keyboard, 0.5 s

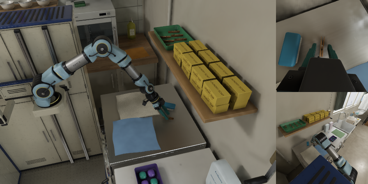R 155 997 945, 53 83 -15, -28 0 -96, 36. Camera 1023, -2 64 77, 100 4 0

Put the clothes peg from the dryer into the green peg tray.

> a1 f12
